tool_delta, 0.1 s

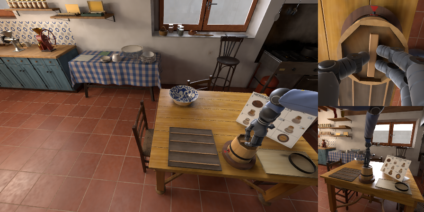R 583 744 495, 0 100 0, -9 0 -100, 10, tips 0 -14 176, 15 19 178, -15 19 178. Base. Camera 1730, 0 66 75, 100 1 0

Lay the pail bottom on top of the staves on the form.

R499500503500500500490t500518491i500485494m500485494
